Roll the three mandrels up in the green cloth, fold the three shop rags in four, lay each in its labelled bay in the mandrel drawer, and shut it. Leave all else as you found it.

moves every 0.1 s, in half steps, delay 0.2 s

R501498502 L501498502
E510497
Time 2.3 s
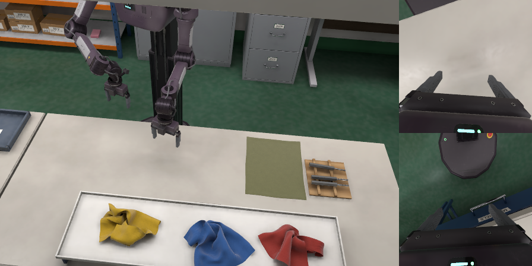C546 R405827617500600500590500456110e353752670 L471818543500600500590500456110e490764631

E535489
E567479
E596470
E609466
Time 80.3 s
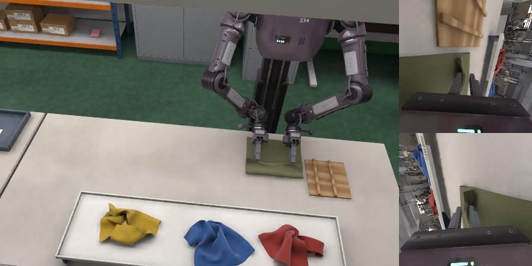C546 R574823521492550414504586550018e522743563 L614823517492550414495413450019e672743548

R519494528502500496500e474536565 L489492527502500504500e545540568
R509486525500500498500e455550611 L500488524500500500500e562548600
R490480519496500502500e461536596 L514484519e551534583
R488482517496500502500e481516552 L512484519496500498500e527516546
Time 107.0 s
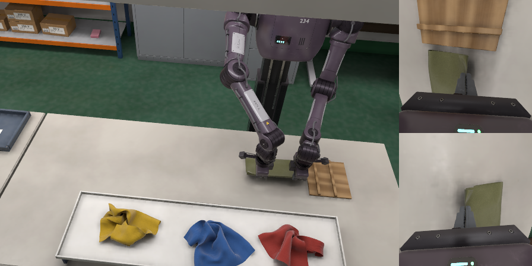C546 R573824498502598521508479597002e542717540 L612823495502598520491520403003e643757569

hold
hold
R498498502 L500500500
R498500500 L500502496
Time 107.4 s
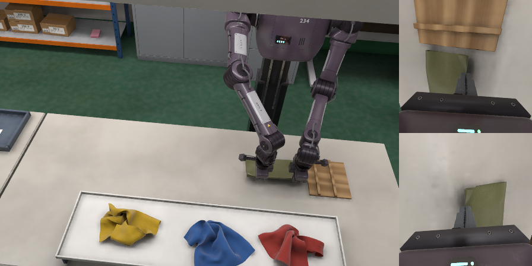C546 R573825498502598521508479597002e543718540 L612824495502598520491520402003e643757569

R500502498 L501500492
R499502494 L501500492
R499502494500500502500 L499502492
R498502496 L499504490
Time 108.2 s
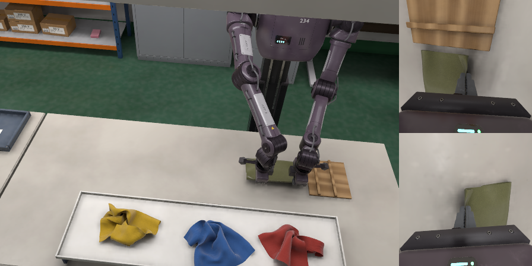C546 R573827494502598521508479597002e555720542 L612826492502598520491520402003e642754564

hold
hold
hold
hold
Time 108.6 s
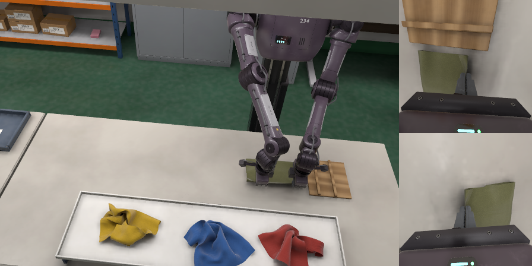C546 R573828493502598521509479597002e558721543 L612827491502598520491520402003e642754563

hold
R499496508500500500507 L500498504500500500507
hold
hold
L500498502
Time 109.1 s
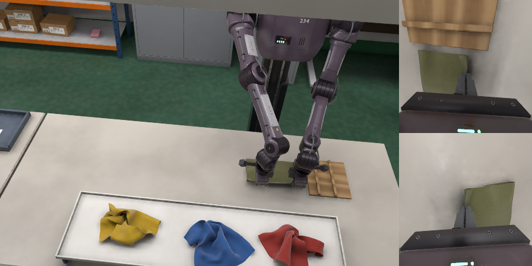C546 R573828493502598521509479597002e559721543 L612827491502598520491520402003e642754564

hold
hold
R499496506500500500505 L500498502500500500505
R496496504 L500500498
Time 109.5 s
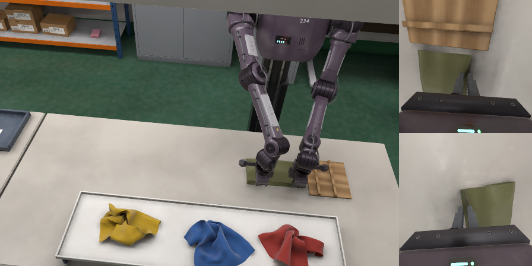C546 R573828493502598521509479597009e559721543 L612827491502598520491520402009e642754564

R498498502500500498506 L500500496500500500506
R498498500 L499500494
R498498498498500500505 L499500494500500500505
R500496498 L501500494
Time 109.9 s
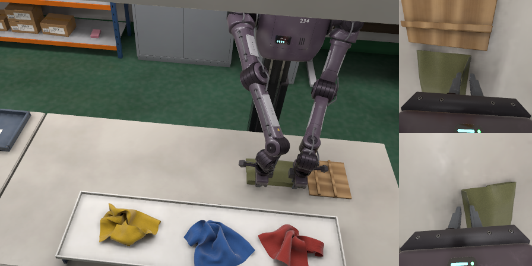C546 R573828492502598521508479597020e561722544 L612827489502598520491520402020e641753562

R498498500e498496498 L501498494498500500500
R494500501494502501500e475486488 L499496492492500501500
R494494499486502501500e448480481 L499494488486500501500
R497486490478498502500e418476480 L498490484478500502500
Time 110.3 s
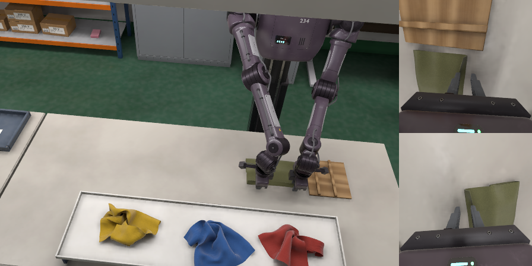C546 R573829491502598520509480598025e559721543 L612827488502598519491519402025e641752561

R496480482474498503500 L498484480472500503500
R498474484476500502500 L498480482476500502500
R503472490484500500500 L498476484484500502500
R503470492490500499500 L499472490490500501500
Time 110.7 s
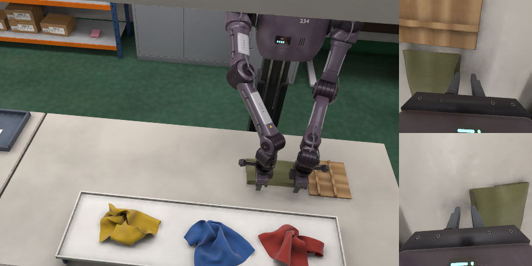C546 R572826487500600504509496600025e540714539 L611825483500600502491502400025e645756567

R501470492494500501500 L499470492494500501500
R502474496496500500500 L499476494496500500500
R498480500 L500480498496500500508
R487484509499500494500 L495480513500500500500
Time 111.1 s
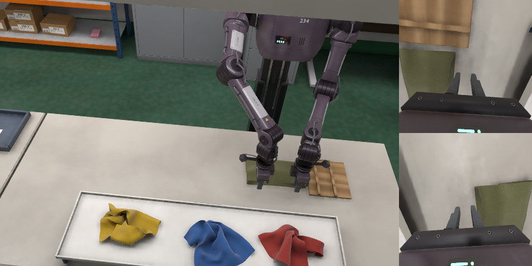C546 R572819484500600496509504600025e535710539 L611819480499600495491495401025e646757567

R472486521499500488500 L491478531504500500524
R455482533500498482500 L483472550506500499500
R446478540504498476500 L474470563506500499539
R442478544503500474500 L468478565506500499500
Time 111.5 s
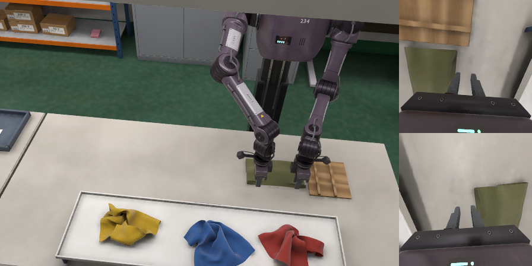C546 R568816487506600495509504599025e521708542 L610815484499600496491496400025e647759571

R448480545503500474517 L466490562504500500532
R456490541501498474500 L464498560
R465498534499500472536 L462502562500500500518
R469506533499500472500 L460506564
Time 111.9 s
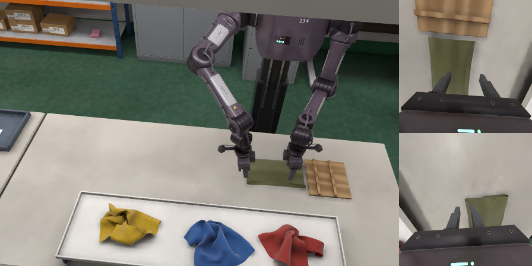C546 R556812496525597497509500600025e501706553 L602811498500600499491499400078e647761579

R469508535497500472540 L460508562500500500509
R470510537497500472532 L467506552
R470512539497500472537 L476504539
R470514537497500472500 L488502521
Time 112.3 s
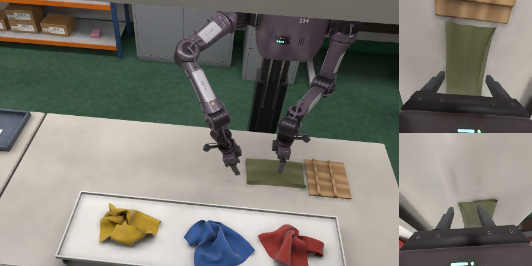C546 R548814503545589496509500600070e490709564 L593813512500600499491499400100e649763584

R471514533497500472518
R477510526498500478500
R482506520498500484500
R491502513
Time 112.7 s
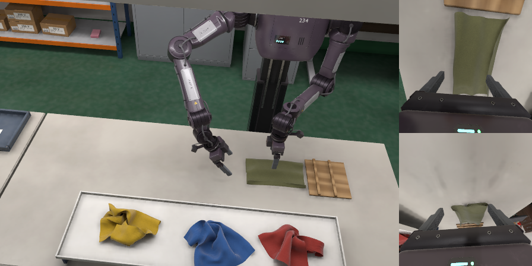C546 R541817510562578494509500600110e486712572 L590813515500600499491499400100e649763585

R499500506500500498500
hold
hold
hold
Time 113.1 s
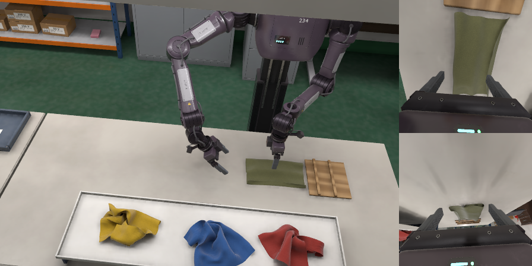C546 R539818512567574494509500600110e485713574 L590813515500600499491499400100e649763585

R502498502 L502498502
hold
L504496502
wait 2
L502500502
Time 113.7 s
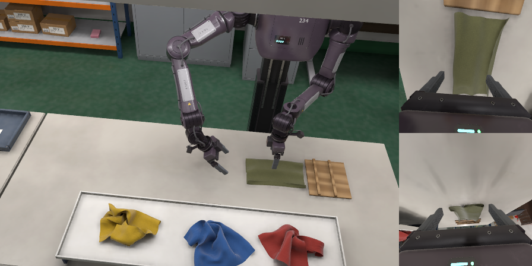C546 R539818512567574494509500600110e485712574 L590813515500600499491499400100e649763585

hold
L502504502
L502512502
L500520502500498500503
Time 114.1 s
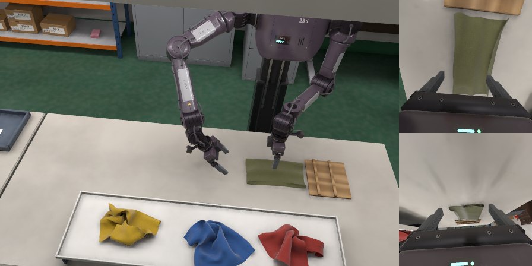C546 R539818512567574494509500600110e485712574 L591814515500600499491499400100e649763585

L500528502
L500534502
L500534500
L500534500500500502495
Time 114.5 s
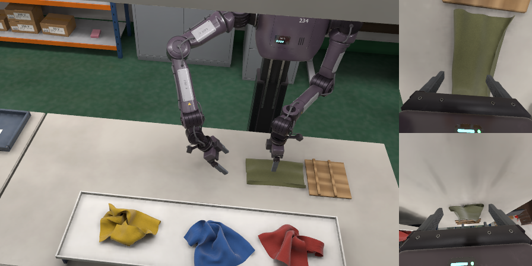C546 R539818512567574494509500600110e485712574 L590820515500600499492499400104e648763585

L498536502
L498532502
L500524500498500500505
L502514502
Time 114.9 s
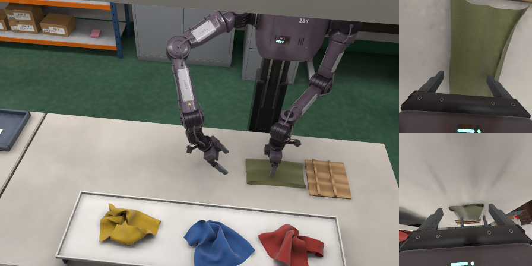C546 R539818512567574494509500600110e485712574 L590828515500600500492500400099e647763585

hold
hold
L502498502500500500494
hold
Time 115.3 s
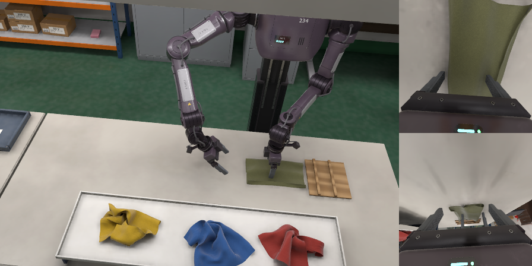C546 R539818512567574494509500600110e485712574 L590829515500600499492499400098e647763586

L502498500500500500495
hold
hold
L502498502500500500494
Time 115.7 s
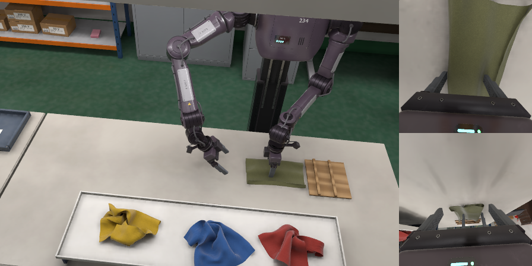C546 R539818512567574494509500600110e485712574 L590829515500600499492499400087e646763585

hold
hold
hold
L502500502500500500494
hold
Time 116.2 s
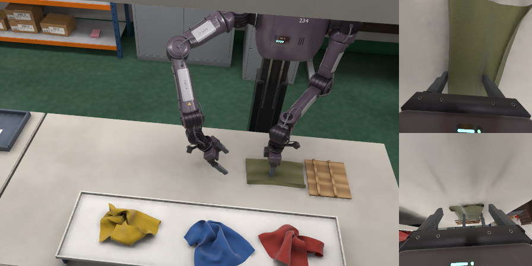C546 R539818512567574494509500600110e485712574 L590829515500600499492499400076e646763585

hold
hold
L502498502500500500494
hold
hold
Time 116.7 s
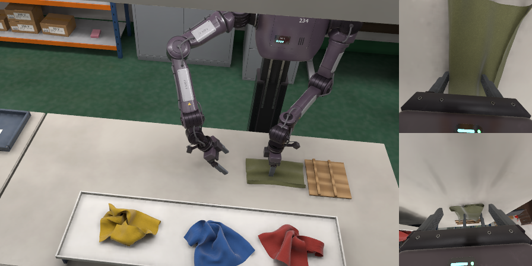C546 R539818512567574494509500600110e485712574 L590830515500600500492500400070e646763585

hold
L500498502500500502495
hold
hold
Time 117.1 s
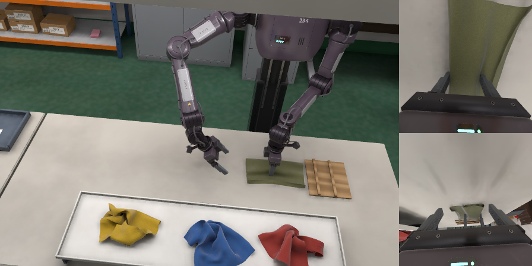C546 R539818512567574494509500600110e485712574 L590830515500600500492500400065e646763585

hold
L502500502500500500494
hold
hold
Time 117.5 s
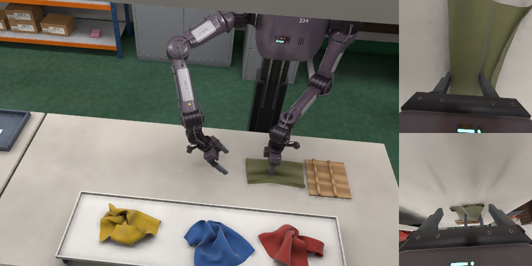C546 R539818512567574494509500600110e485712574 L589829515499600500492500400060e646763585

hold
L502500502498500500494
hold
hold
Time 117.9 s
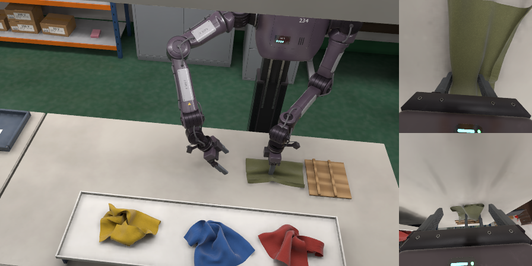C546 R539818512567574494509500600110e485713574 L589829515499600499492499400055e646763585

hold
L502500502500500500492
hold
hold
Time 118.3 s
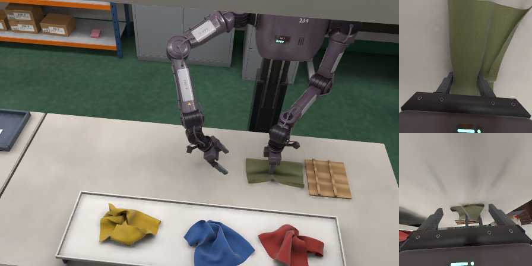C546 R539818512567574494509500600110e485713574 L589829515500600499492499400054e647763585

L502500502500500500504
hold
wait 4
L502500502500500500490
hold
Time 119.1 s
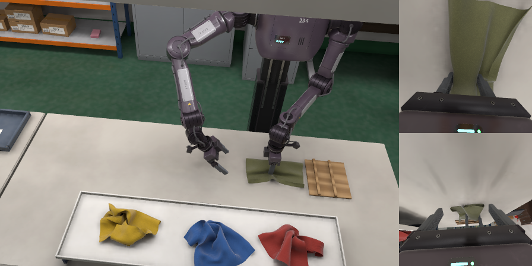C546 R539818512567574494509500600110e485713574 L589829515500600499492499400055e646763585

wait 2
L504498502
L504496502
L502492502
L502486504
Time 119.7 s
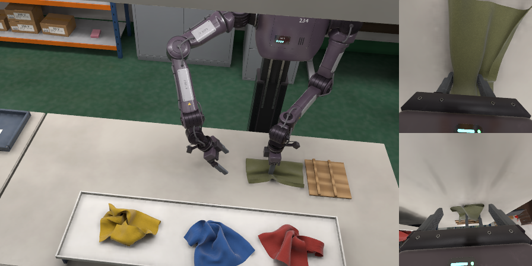C546 R539818512567574494509500600110e485713574 L590829515500600499492499400054e647763585

L503484506500500500490
L500482504
L500484504
L500486504
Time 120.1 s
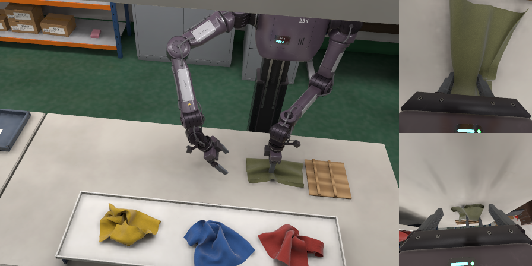C546 R539818512567574494509500600110e485712574 L590826515500600499492499400045e647763586

L500486504
L502486504
hold
L502496504
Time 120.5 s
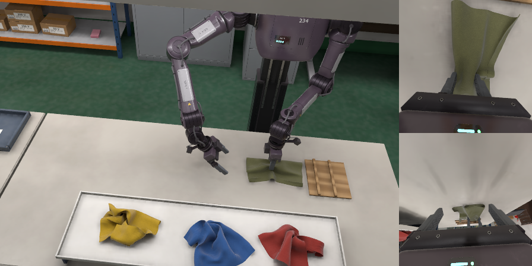C546 R539818512567574494509500600110e485713574 L589824516500600499492499400042e648763586

L502498502
hold
hold
hold
L502498502500500500513
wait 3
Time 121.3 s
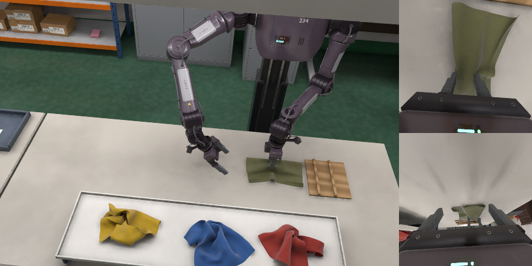C546 R539818512567574494509500600110e485712574 L590823516500600499492499400042e648763586

hold
hold
L502498502500500500512
hold
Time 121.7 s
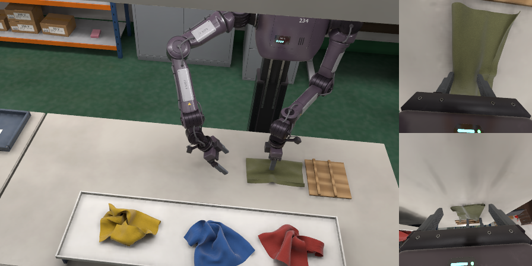C546 R539818512567574494509500600110e485712574 L590823516500600500492500400055e648763586

hold
hold
L500500502500500500513
hold
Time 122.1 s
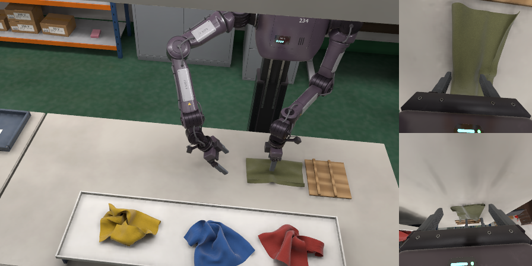C546 R539818512567574494509500600110e485712574 L590823516500600500492500400067e648763586

L502498502
hold
L502502502
L502506502
L502512500
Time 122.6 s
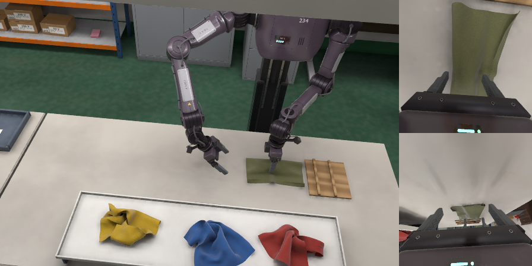C546 R539818512567574494509500600110e485712574 L589823516500600500492500400080e648763586

L502518500
L502520500
L504520500
L504518500
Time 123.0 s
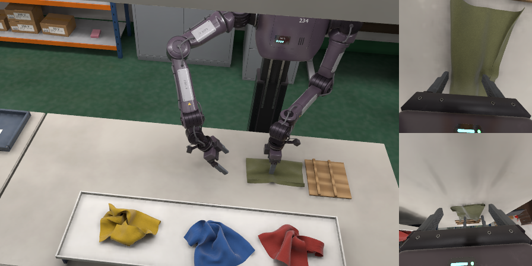C546 R539818512567574494509500600110e485712574 L589828515500600500492500400080e647763586

L502514500
L502508500
hold
L502500502
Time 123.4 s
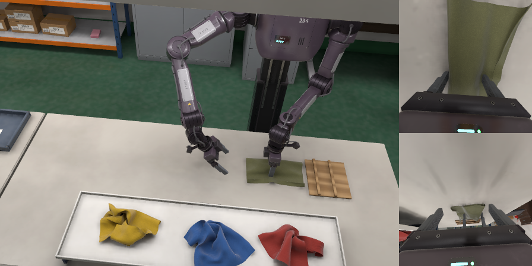C546 R539818512567574494509500600110e485712574 L590830515500600500492500400080e646763585

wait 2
L502498502498500502495
hold
L502500502500500500500
L502500502500500500505
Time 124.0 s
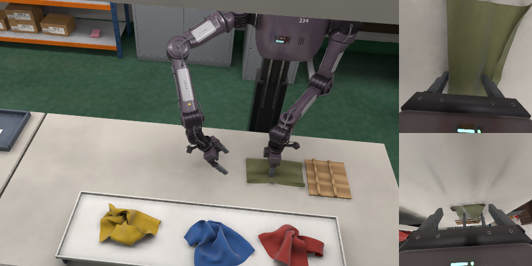C546 R539818512567574494509500600110e485712574 L590830515499600499492499400080e647763586

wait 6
L502498502
hold
hold
hold
hold
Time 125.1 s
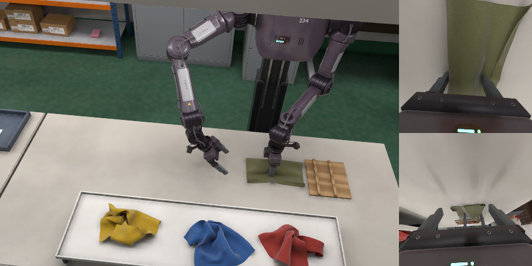C546 R539818512567574494509500600110e485712574 L590830515500600499492499400075e647763586

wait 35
L502498502500500500494
hold
hold
hold
hold
hold
hold
hold
hold
hold
L502500502500500500495
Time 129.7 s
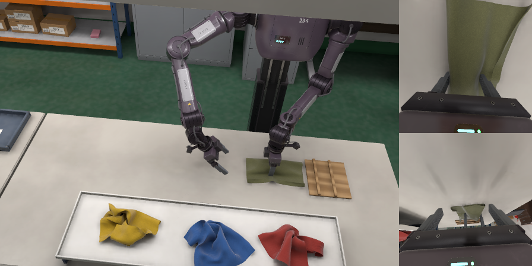C546 R539818512567574494509500600110e485712574 L590830515500600499492499400069e647763586

hold
hold
hold
L502498502500500500495
hold
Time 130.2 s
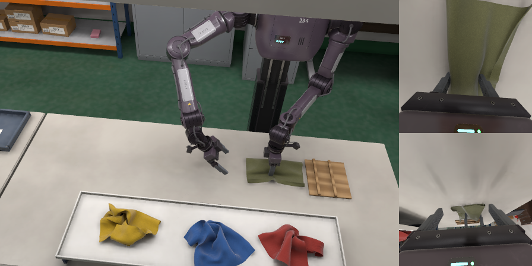C546 R539818512567574494509500600110e485712574 L590831515500600499492499400064e647763586

hold
hold
L502498502500500500494
hold
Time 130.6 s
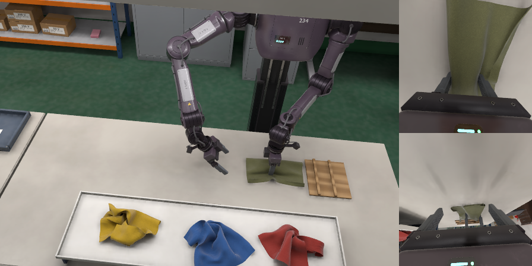C546 R539818512567574494509500600110e485713574 L590831515500600499492499400060e647763586

hold
hold
L502498502500500500493
hold
L502498502500500500490
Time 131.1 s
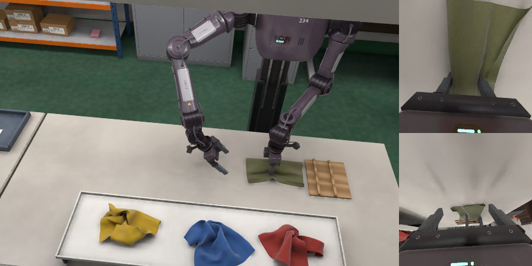C546 R539818512567574494509500600110e485712574 L590831515500600499492499400053e647763586

hold
L502498502500500500490
L502498502500500500490
L500498502500500500490
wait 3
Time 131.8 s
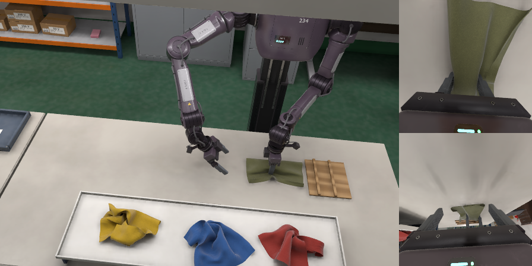C546 R539818512567574494509500600110e485712574 L590831515500600500492500400051e646763585

L502498502
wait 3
L502496502
L500492504
L501488506
L503484508
L503482508
L503482508
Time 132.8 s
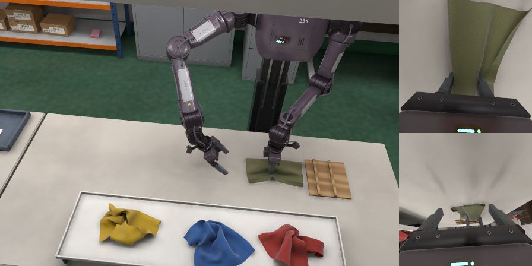C546 R539818512567574494509500600110e485712574 L590829516500600500492500400051e647763586

L503478506
L501476506
L501480506
L503484506
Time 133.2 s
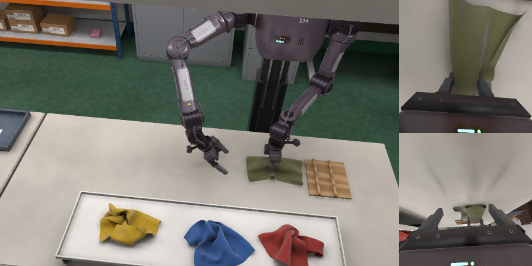C546 R539818512567574494509500600110e485712574 L590826517500600500492500400051e648763587

L503486506
hold
L502492502
hold
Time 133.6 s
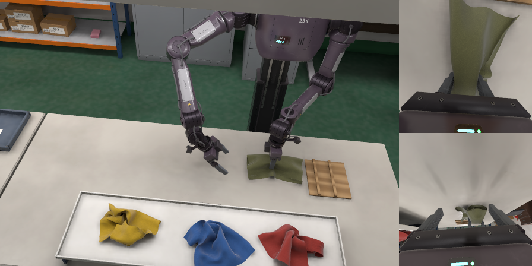C546 R539818512567574494509500600110e485712574 L590824518500600500492500400051e649763587

hold
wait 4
L501492508
L502488516
L504484522
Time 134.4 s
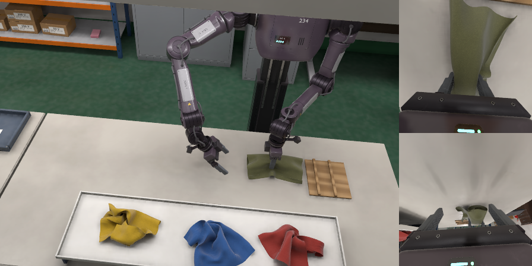C546 R539818512567574494509500600110e485712574 L590824518500600500492500400051e649763588

L505480526
L505478530
L505478530
L505480528
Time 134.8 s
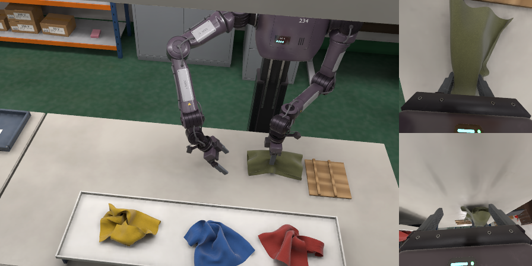C546 R539818512567574494509500600110e485712574 L590820523500600500492500400051e652764591

L505480528
L505482528
L505482530
L503482530
